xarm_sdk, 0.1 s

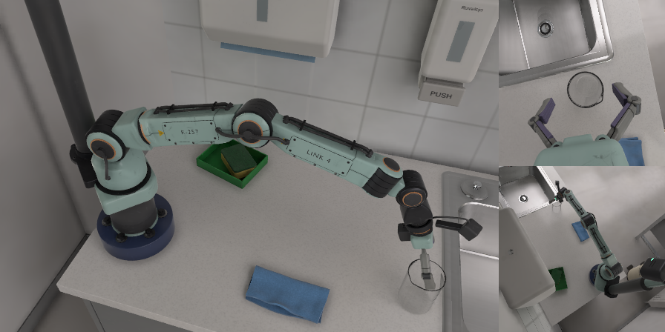R 446 -434 126, 30 -29 -91, -69 -72 0, 92. Camera -79 -688 839, 34 63 -70, 88 -47 1
arm.set_servo_cartesian([445.8, -434.4, 125.9, -179.7, -24.7, -43.9])
arm.set_gripper_position(848)

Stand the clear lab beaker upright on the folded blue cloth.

arm.set_servo_cartesian([445.2, -435.8, 125.4, -179.8, -24.8, -43.9])
arm.set_gripper_position(850)
